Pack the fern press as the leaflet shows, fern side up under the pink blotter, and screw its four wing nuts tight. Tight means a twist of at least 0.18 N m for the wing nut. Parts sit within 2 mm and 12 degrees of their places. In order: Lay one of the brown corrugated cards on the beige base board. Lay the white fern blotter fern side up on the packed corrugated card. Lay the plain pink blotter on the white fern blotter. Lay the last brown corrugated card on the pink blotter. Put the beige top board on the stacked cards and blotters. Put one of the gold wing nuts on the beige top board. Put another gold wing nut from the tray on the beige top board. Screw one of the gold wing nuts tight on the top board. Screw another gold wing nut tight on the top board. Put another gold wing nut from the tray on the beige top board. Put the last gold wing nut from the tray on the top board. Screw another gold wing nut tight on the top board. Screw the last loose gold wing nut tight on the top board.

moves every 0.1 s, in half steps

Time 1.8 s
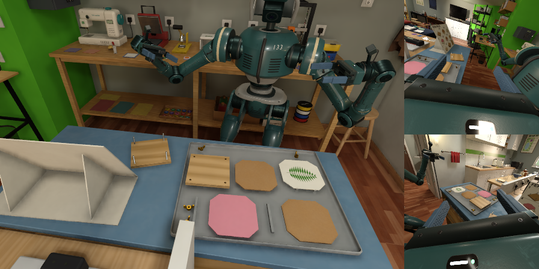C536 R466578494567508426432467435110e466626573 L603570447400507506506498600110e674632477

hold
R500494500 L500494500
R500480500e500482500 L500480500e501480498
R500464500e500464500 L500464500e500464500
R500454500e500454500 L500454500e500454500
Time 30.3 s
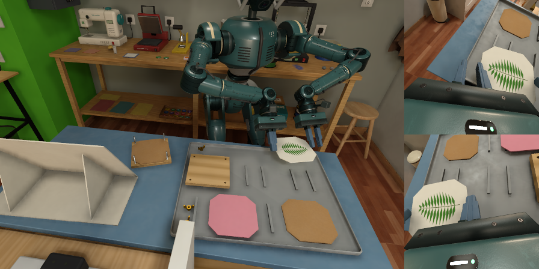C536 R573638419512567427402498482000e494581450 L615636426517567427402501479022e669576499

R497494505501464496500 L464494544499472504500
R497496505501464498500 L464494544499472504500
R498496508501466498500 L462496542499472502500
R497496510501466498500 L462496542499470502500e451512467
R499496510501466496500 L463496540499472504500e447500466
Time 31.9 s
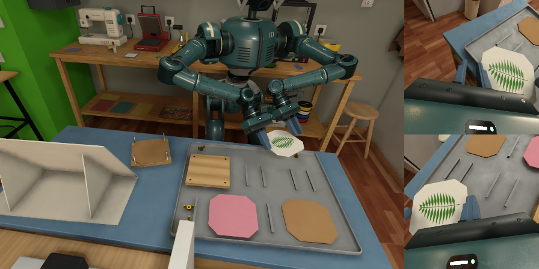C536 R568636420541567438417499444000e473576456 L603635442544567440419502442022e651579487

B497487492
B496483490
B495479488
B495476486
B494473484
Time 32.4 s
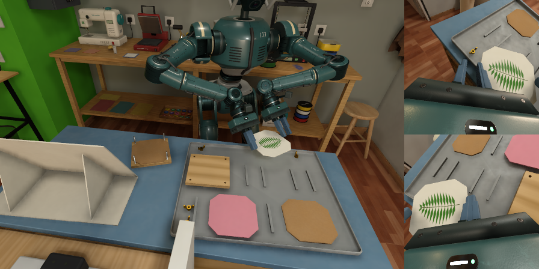C536 R553636419539567437415499447000e460576459 L589635440542567438416502445022e639579483

B493471482
B492468480
B492466479
B492464478
B491462477
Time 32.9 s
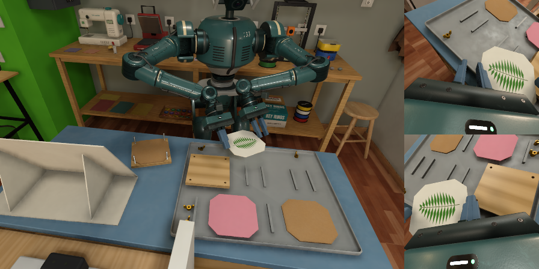C536 R526636420534567434412499453000e436576466 L564635438537567436413502451022e616579477

B491461476
B491460475
B491460475
L494498498 B490459475
B490460476
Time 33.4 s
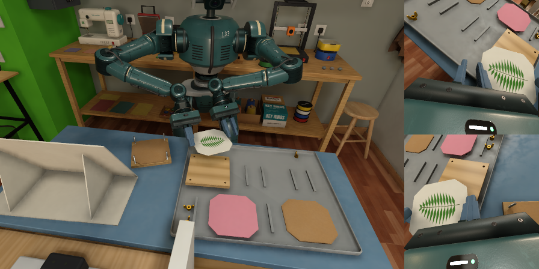C536 R493636423528567431408499461000e408576476 L532635438531567433409502459022e588579472

B491460476
B491462477
B491462477
B492465478
B493467479
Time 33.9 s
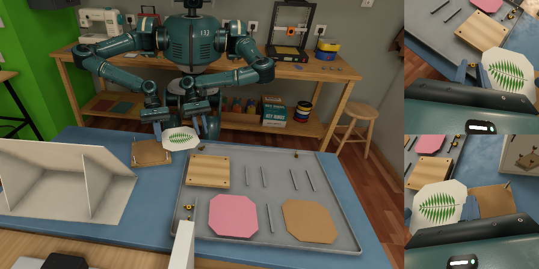C536 R462636429522567429405499469000e381576489 L502635440526567430406502467022e561579470

B493469481
B493471483
B494474484
B495477486
B496481488
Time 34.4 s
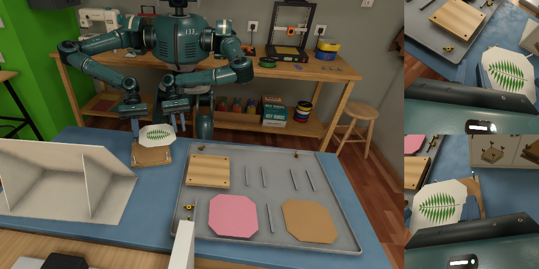C536 R440636434518567428403499475000e363576500 L481635443521567429404502473022e541579469

B497485491
B497488493
B498492495
B499496497
hold
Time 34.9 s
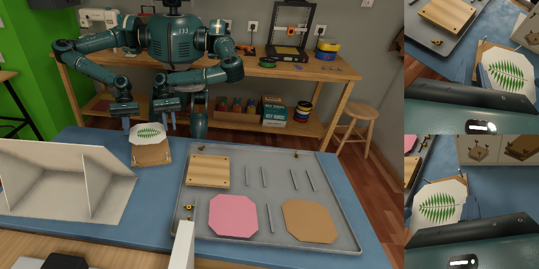C536 R431636437516567427403499477000e356576504 L473635445519567428403502475022e533579469

hold
hold
hold
R513500505 L490498497
Le492486498
hold
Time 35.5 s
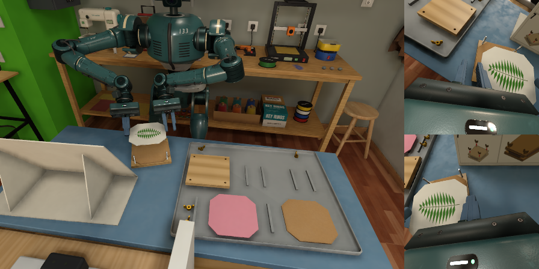C536 R432636437516567427403499478000e356576504 L473635445520567428403502475022e533578469

hold
hold
R522506481512494501500 L499506479511500507500
R530512458524492504500 L507514458522496510500
R534512449524492502500 L511518451522496512500
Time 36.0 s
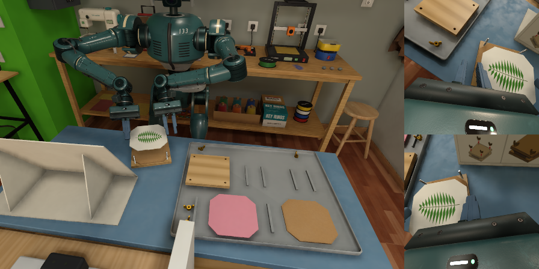C536 R434638431515574435403498475000e360574500 L474637439520574436404502472022e535577469

R527510460518492501500 L506514460516498508500
R522506473 L499508471509500506500
R518504480 L498504477
R518504488e513496491 L496502482
R515502491 L495500486
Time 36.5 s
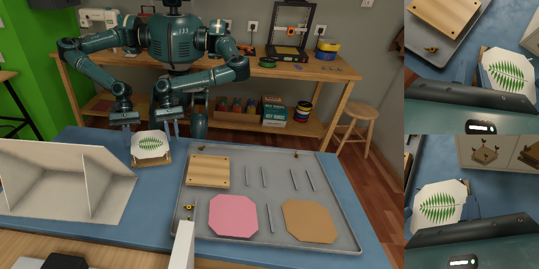C536 R436640424515578440404498474000e367572495 L476639433519578440404501471022e539577470

R513504497493498496500 L494502492492502500500
R514508504487498495500 L492508498486502498500
R511510507485496494500 L490510499482502499500
R511510507483496494500 L489508501482502499500
R511512505483496494500 L491506502482504499500
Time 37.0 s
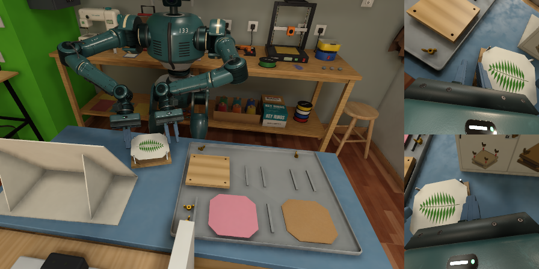C536 R436641423517571431404497474000e365576496 L476641432521571432404501471022e537579470

R513512507486496492500 L491506502482504499500
R513506507491496494500
hold
L492498500
hold
R513500505
hold
R513502505 L492500500
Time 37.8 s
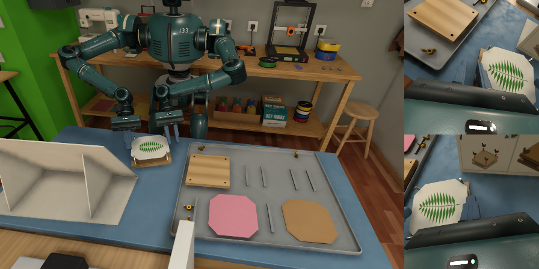C536 R436643423518565426404498474000e364580498 L476642433521565427404500472022e535581470

R513510505 L492510500
R513518505 L492518500
R513518505 L490518499
R511512505e505506497 L490510499
R511506505e503500497 L490504499
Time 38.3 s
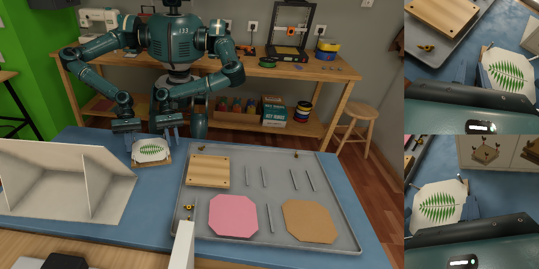C536 R436647423518565426404498474000e364582498 L476646433522565427404500471022e535583470

Re503500497 Le494496498
L492498500
hold
R513500505
R511500505
R505500503 L498498501
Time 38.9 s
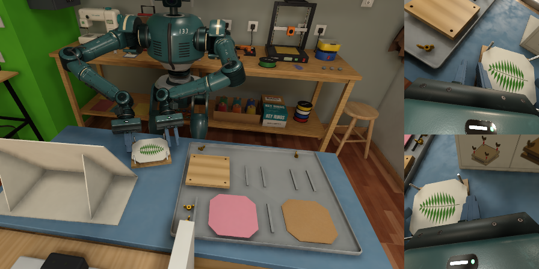C536 R436647423519565426404498474000e364582498 L476646433522565427404500472022e534582470

R499500502 L503498503
R494500500 L509498504
R488500497 L512498503
R488498497 L512498503
R492494498 L508494502
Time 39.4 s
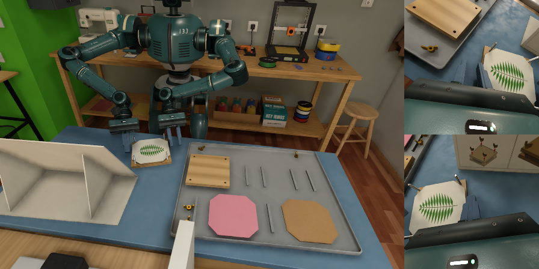C536 R434646423520565427404499472000e363582499 L478645433520565427404499473024e537582470

R497482503 L503482505
R497472505498502499500 L499470504500500500493
R498460501500506500500e496474499 L498462493500504500500
R500456494500512500500e506474491 L498458477501512498486
R505458474502522501500e524476477 L500462444502522499500
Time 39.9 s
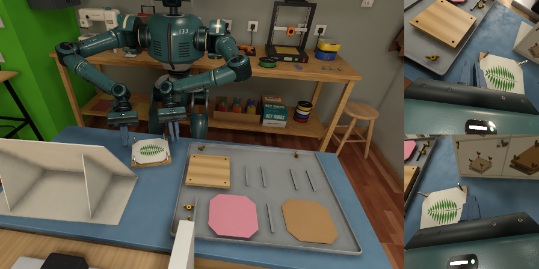C536 R434638423516565426402499478000e362577499 L478637431516565426402499478008e540577470

R506468462502532499500e542488467 L500470419502532499492
R506470452502538499500 L503476402502536499500
R506472454502538499500 L503476402502538499500
R504476462502530499500 L500480419502532501500e527480507
R503482472500522500500 L501484442502522501500e515486504
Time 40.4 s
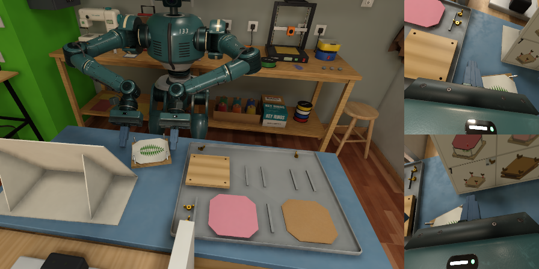C536 R435631412495567426400500507000e374575490 L479631408495567426400500507000e549570472

R502490486500512500500 L500492469500512500500e506492502
hold
hold
hold
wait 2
B500501500
